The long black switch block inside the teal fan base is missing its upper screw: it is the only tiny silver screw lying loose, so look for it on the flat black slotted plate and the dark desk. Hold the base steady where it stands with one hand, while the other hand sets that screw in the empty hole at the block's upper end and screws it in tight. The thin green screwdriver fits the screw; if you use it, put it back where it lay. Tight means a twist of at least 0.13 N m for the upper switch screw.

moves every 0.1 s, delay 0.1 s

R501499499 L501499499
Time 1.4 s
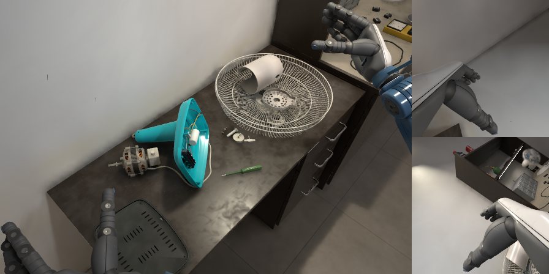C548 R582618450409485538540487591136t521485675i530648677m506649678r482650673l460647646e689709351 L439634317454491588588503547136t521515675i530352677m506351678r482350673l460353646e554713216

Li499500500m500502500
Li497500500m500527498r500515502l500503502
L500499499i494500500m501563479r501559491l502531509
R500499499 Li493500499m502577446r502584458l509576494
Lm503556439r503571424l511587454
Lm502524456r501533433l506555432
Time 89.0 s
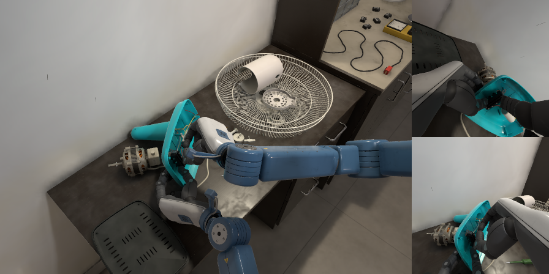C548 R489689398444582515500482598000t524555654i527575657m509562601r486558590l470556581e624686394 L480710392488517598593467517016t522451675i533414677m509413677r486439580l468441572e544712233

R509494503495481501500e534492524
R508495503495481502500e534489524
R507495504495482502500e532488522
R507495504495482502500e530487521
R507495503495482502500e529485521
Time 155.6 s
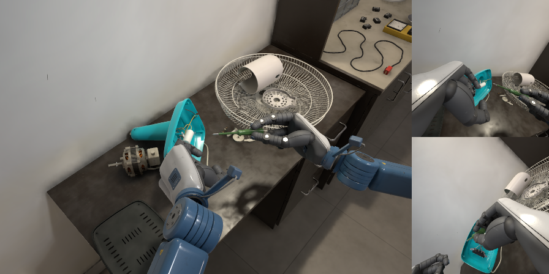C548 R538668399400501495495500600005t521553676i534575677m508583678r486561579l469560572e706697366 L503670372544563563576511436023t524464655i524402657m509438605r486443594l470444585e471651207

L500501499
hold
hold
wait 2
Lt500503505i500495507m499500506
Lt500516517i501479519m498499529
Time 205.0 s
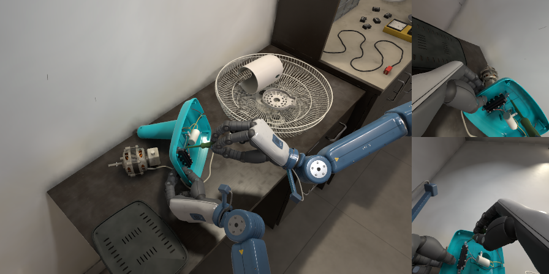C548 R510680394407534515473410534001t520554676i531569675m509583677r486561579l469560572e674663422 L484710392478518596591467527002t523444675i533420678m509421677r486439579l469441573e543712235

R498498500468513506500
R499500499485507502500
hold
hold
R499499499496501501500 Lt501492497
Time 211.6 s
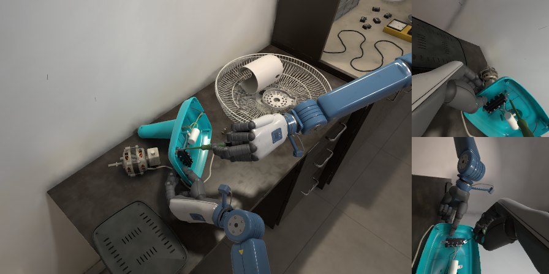C548 R512684395408535516469456415000t521553676i532568675m509582677r486561579l469560572e675628438 L484710392478518596591467527002t523445675i534421677m508422678r486439579l469441573e543712235

R498499498470512507500
R497499498467513508500
R498499498464514509500
R497498498457517510500e497547477
R497497498451520511500t502519494
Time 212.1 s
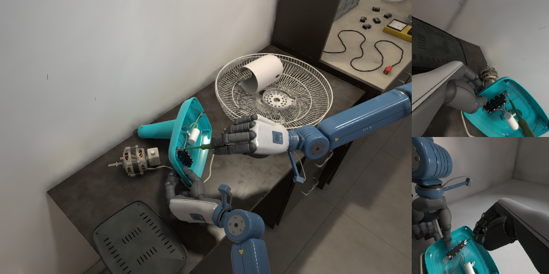C548 R512683395407534514463414464000t520553676i532567675m509582677r486561579l469560572e679648429 L484710392478518596591467527002t523445675i534421677m508422678r486439579l469441573e543712235

R497497499448521511500e489552470
R497498500447522511500
R497498501447522511500e480548467
R498498501447522510500
R498498502447522510500e472544464 Lt501490497i498506498m500511494
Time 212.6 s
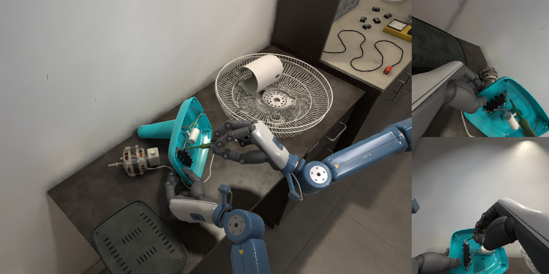C548 R511681396407533514482424562000t520553676i532567675m509583677r486561579l469560572e676672415 L484710392478518596591467527002t523445675i534421677m508422678r486439579l469441573e543712235

R498499501446522510500
R498499502446521510500e465538461
R499500502447521510500e462533461
R499501502447521509500t503519494
R499501502446521509500e457529456
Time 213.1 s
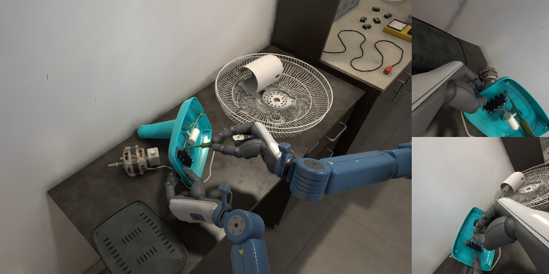C548 R511680398407533515523522595000t520553676i532568675m509583678r486561579l469560572e659695391 L484710392478518596591467527002t523445675i533421677m509422678r486439579l469441573e543712235

R499501502446521509500
R499501501446520509500e453521454
R500502499446520510500
R500501499450519509500e453513454
R502500498470511505500
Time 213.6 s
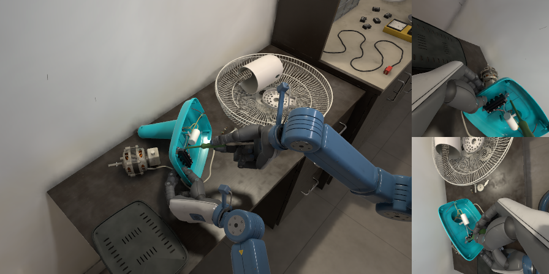C548 R512681399407533516536588531001t520554676i532568675m509583678r486561579l469560572e642705370 L484710392478518596591467527002t523445675i533421677m509422678r486439579l469441573e543712235

R504497498492503501500t504519494i499498499
R507496498504499499500
R507495498511496498500
R505496499526491495500
R501496498541485492500e530495522
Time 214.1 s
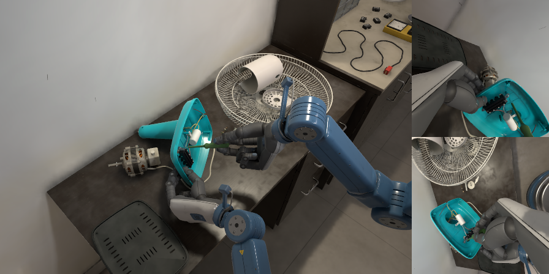C548 R514681399407534516537589527000t522554676i532569676m509583678r486561579l469560572e638706365 L484710392478518596591467527002t523445675i533421677m509422677r486439579l469441573e544712235

R500497497549482490500
R500497496551482490500
R501497496552481491500e544479544
R500498495552480491500e543474545
R500499495552480491500e540471543
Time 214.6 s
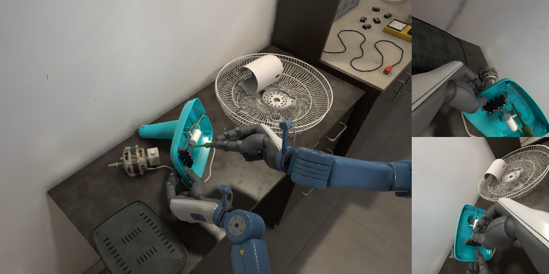C548 R514679397408535517522513597000t522554676i532569676m509583678r486561579l469560572e661697388 L484710392479518596591467527002t522445675i533421677m509422677r486439579l469441573e544712235

R500500495551480491500e537468540
R501500495551480491500e534465539
R501501495552480491500e530462537
R501502495552480490500e526460536
R501502496551479490500e522458535
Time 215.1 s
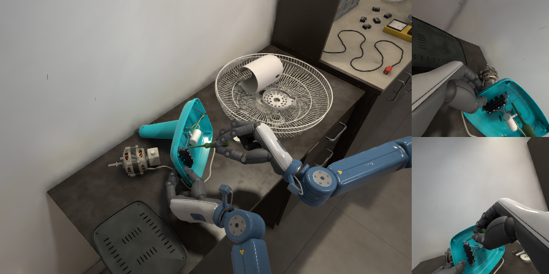C548 R514680395408534518489433573000t522554676i532569676m509582678r486561579l469560572e674683405 L484710392479518596591467527002t522445675i533421677m509422677r486439579l469441573e543712235

R501502497551479490500e518457533
R501503498551479490500t501517494
R502502499551479490500e509452531
R502502500550480489500
R501501501544482490500
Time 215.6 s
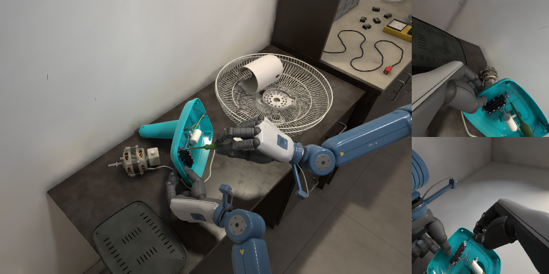C548 R514682394407533518463412470000t522554676i532569676m509582678r486561579l469560572e683656425 L484710392479518596591467527002t522445675i533421677m509422677r486439579l469441573e544712235

R500501501537484491500 Li500504498
R500500501533486492500
R500499501530488493500
R500498502526489494500
R499498502524490494500
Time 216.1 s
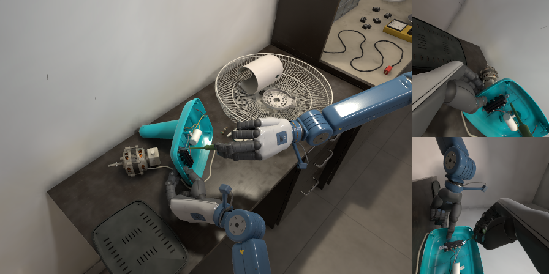C548 R515683394407532517467448421000t522554676i532569676m509582678r486561579l469560572e681640433 L484710392479518596591467527002t523445675i534421677m509422677r486439579l469441573e544712235

R498499501524490493500
R498498500518493495500
R498497500508496497500
hold
Rt500517494
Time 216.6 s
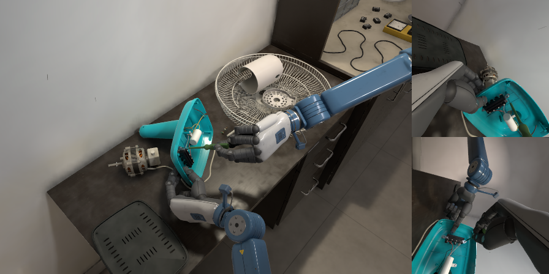C548 R514683395407533516475476406000t522554676i532569676m509582678r486561579l469560572e676623439 L484710392479518596591467526002t523445675i534421677m509422677r486439579l469441573e544712235

hold
hold
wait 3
R499499499
R497498500
R497498500
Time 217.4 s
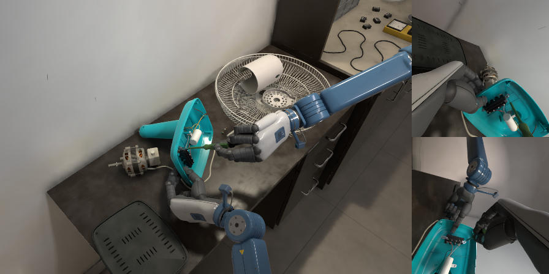C548 R514683395407534516475476406000t522554676i532569676m509582678r486561579l469560572e675622439 L484710392479518596591467526002t523445675i534421677m509422677r486439579l469441573e543712235

R497499500
R496501500
R495501499498501500500
R496500498490504502500
R497500497481508504500
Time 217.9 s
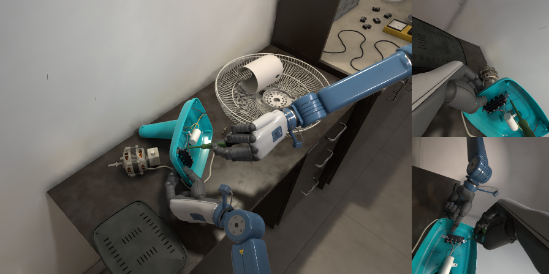C548 R512684396407534516474473407000t522554676i532569676m509582677r486561579l469560572e674625439 L484710392479518596591467527002t523445675i534421677m509422677r486439579l469441573e543712235

R498500498476509505500
R498500498474510506500e506538487
R497499498472511507500
R497499498469512508500
R498499499468513508500
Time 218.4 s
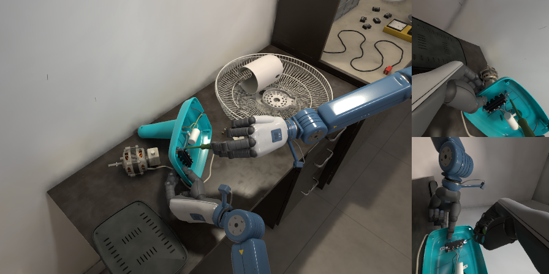C548 R511683395407535515464432436000t521554676i532568675m509582677r486561579l469560572e679644432 L484710392478518596591467527002t523445675i534420677m509422678r486439579l469441573e543712235

R498499498463515508500
R498498498456518510500
R498498498450520511500
R497498500448521511500
R497497500447522511500e483550464
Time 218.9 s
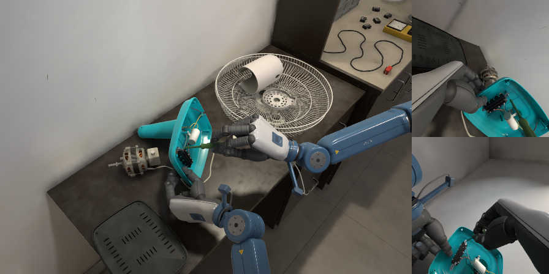C548 R511682395407534514468406515000t520553676i532568675m509583678r486561579l469560572e679668417 L484710392478519596591467527002t523445675i534420677m509422678r486439579l469441573e543712235

R498498501447522510500
R498499501447522510500e473545462
R498499501447522510500
R498499502447522510500e465540458
R499500502446521510500
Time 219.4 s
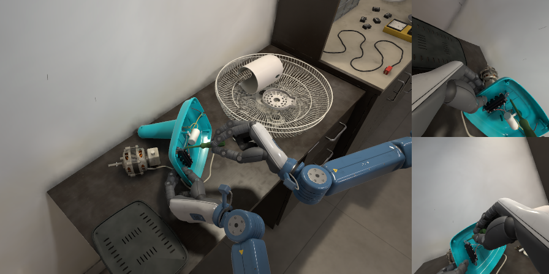C548 R511680397407533515498454589000t520554676i532568675m509583678r486561579l469560572e671686402 L484710392478518596591467527002t523445675i534420677m509422678r486439579l469441573e543712235

R499500502446521510500e458533456
R499501502446521509500
R499501501447521509500t503518494e450525454
R499501501447520509500
R499501501446520509500e446516450
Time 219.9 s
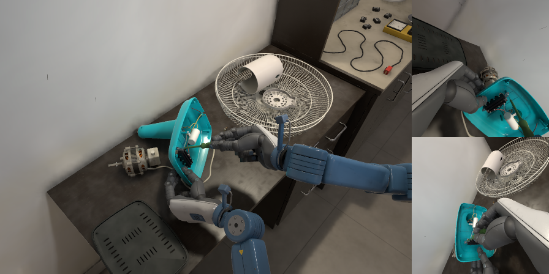C548 R511681399407533516533558575000t520554676i532568675m509583678r486561579l469560572e648705373 L484710392478518596591467527002t523445675i534420677m509422678r486439579l469441573e543712235

R499502500446520509500
R501500499459515507500e458505464
R504499498e485500492
R506497499499501500500e504498510
R507496499506498498500e510498513
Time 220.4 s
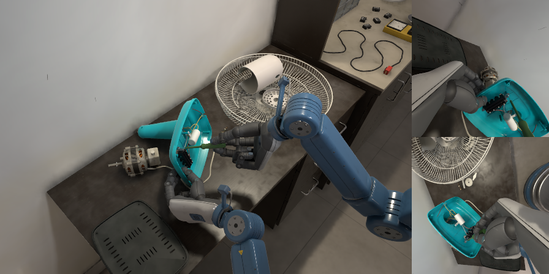C548 R512681399407534516536592515000t521554676i532568675m509582678r486561579l469560572e634707360 L484710392479518596591467527002t523445675i534421677m509422677r486439579l469441573e543712235

R506496498518494496500e519496520
R503496498536487493500e534492536
R501496498548482491500e544487547
R501496498551481490500e545482549
R501498496552481491500e543478546
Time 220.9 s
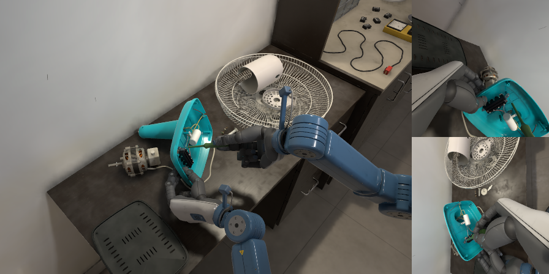C548 R514680399408534516537571560000t522554676i532569675m509582678r486561579l469560572e646704374 L484710392479518596591467527002t523445675i534421677m509422677r486439579l469441573e544712235

R500498495552480491500e542475544
R500499495551480491500e539472541
R500499495551480491500e536469539
R500500495552480491500e534467537
R501500495552480490500e530464536
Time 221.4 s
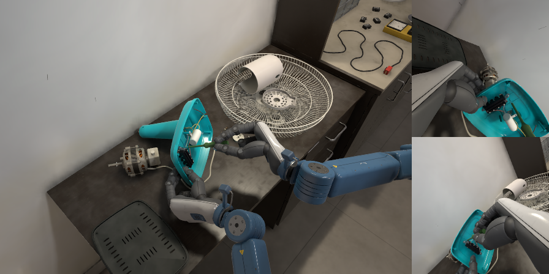C548 R513679397408534517511483598000t522554676i532569675m509582678r486561579l469560572e666690397 L484710392479518596591467527002t523445675i534421677m509422677r486439579l469441573e544712235

R501501495551480490500e527461536
R501501496551480491500e523459534 Lt501489496i499504499m499512493
R501502497551479490500e520457533
R501502498551479490500
R501502499551479490500e511454530
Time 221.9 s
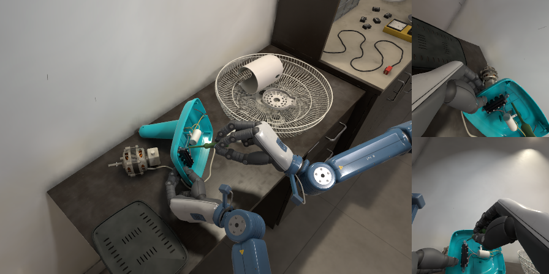C548 R513680395408534518475411538000t522554676i532569675m509582678r486561579l469560572e679670416 L484710392479518596591467527002t522445675i534421677m508422677r486439579l469441573e544712235

R501502499551479489500
R501501500547481490500
R501501501540483491500
R500500501536485491500
R500499501532487492500
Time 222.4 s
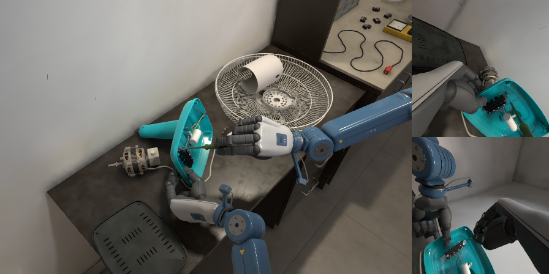C548 R514683394407533517464428441000t522554676i532569675m509582677r486561579l469560572e682644431 L484710392479518596591467527002t522445675i533421677m508422677r486439579l469441573e544712235

R499498501527489493500
R499497502524490494500
R498497501523490494500
R498498501520491495500
R497498500512495496500
